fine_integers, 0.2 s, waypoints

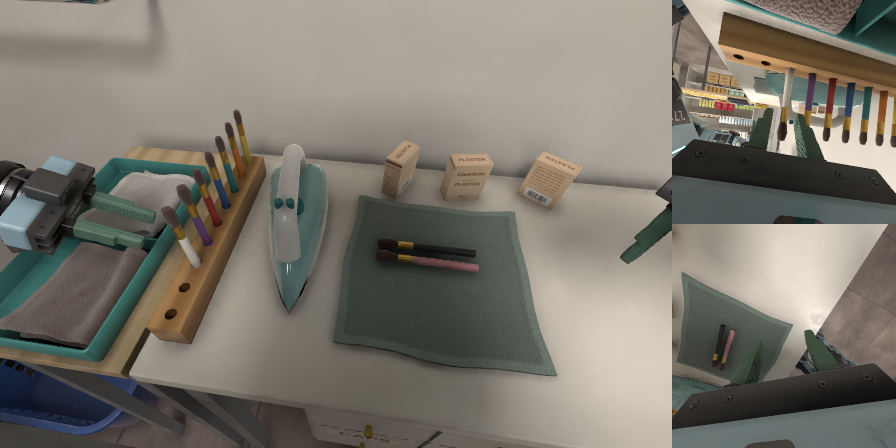R 420 -285 1011, 0 0 -100, -79 -62 0, 56. L 440 313 954, 14 -87 -48, 99 13 7, 31. Base. Head 9 49. Camera 200 12 1282, 65 10 -75, 15 -99 0
42010,-28527,101116,-28243,13698,-8,5619,44027,31304,95373,14671,16000,-8001,3053,0,0,0,1515,8487

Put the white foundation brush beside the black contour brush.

42019,-28532,101109,-28243,13698,-5,5619,44342,30547,93165,14110,16538,-8427,3053,2,-2,0,1545,8487
